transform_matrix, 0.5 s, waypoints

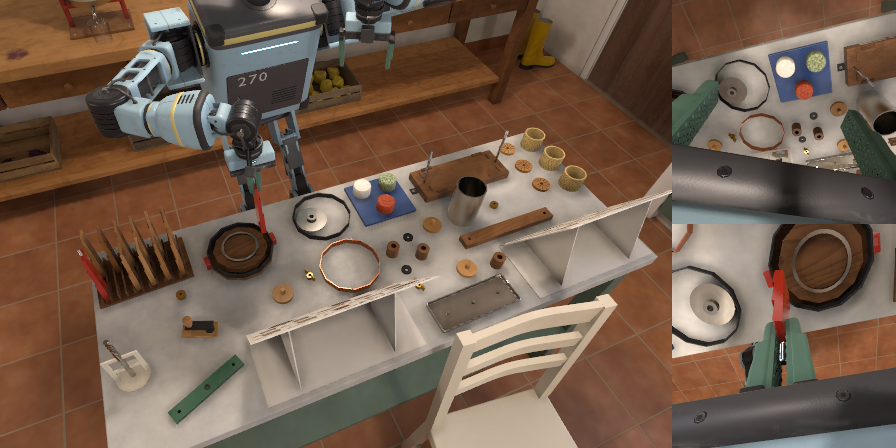R 497 -190 246, 0 0 -100, -6 -100 0, 6. L 362 187 429, 0 0 -100, 49 87 0, 110. Base. Camera 1301 -382 1094, -56 30 -78, 44 90 3
right matrix: 0.998 -0.057 0.002 0.497 -0.057 -0.998 -0.001 -0.190 0.002 0.001 -1.000 0.246; gripper: 0.006
left matrix: -0.869 0.495 0.004 0.362 0.495 0.869 -0.002 0.187 -0.004 0.000 -1.000 0.429; gripper: 0.110
base: 0.000 0.000 0.000

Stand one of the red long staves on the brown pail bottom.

right matrix: 1.000 0.013 -0.001 0.498 0.013 -1.000 0.004 -0.183 -0.001 -0.004 -1.000 0.225; gripper: 0.000
left matrix: -0.869 0.495 0.004 0.362 0.495 0.869 -0.002 0.186 -0.004 0.000 -1.000 0.430
